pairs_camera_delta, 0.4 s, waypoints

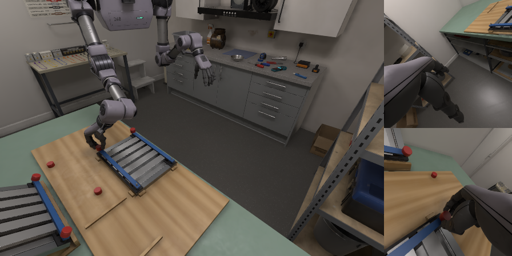R -416 82 827, -3 81 59, -97 -15 17, 18, tips 13 30 124, 22 64 126, 5 62 125, -12 43 55, -28 40 51. L 54 -278 1083, -2 80 60, -55 -50 66, 96, tips 15 12 123, 26 -105 124, 5 -106 125, -16 -106 122, -40 -102 103. Base. Camera 634, 2 -80 -60

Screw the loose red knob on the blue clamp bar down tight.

R: position x=+1 y=+1 z=-1 rotation rx=+0.4 ry=-10.4 rz=-8.1 grip=+4 thumb thumb_x=+0 thumb_y=-3 thumb_z=+0 index index_x=+0 index_y=+3 index_z=+0 middle middle_x=+0 middle_y=+2 middle_z=+0 ring ring_x=+0 ring_y=-1 ring_z=+1 little little_x=+0 little_y=+0 little_z=+0 | L: position x=+0 y=+0 z=+0 thumb thumb_x=+0 thumb_y=+0 thumb_z=+0 | base forward=+0 left=+0 turn_left=+0.0
